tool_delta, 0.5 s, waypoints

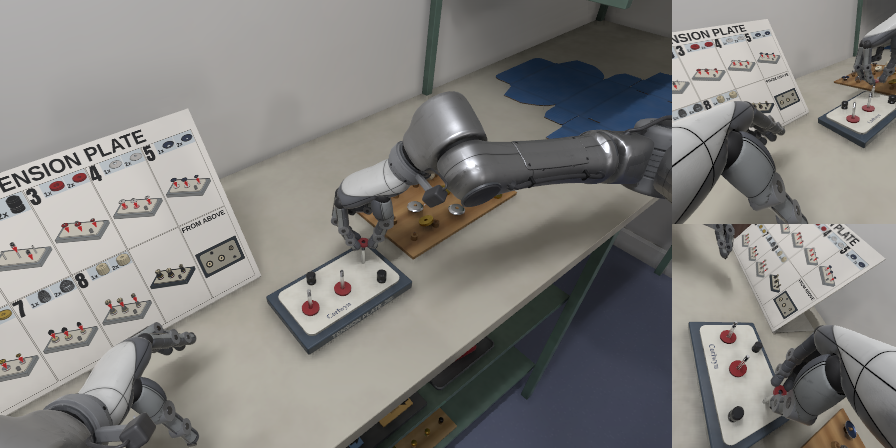R 23 517 519, 0 100 0, -97 0 22, 11, tips 16 34 134, 26 60 135, 6 63 135, -11 44 65. L -206 523 277, 38 89 26, 31 15 -94, 104, tips 9 10 133, 25 -112 135, 6 -113 135, -11 -113 131. Base. Camera 601, -3 68 73, 100 4 0

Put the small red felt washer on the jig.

R499500508500500500489t499504499i499498499m501498499r500500500 L500500500500500500500
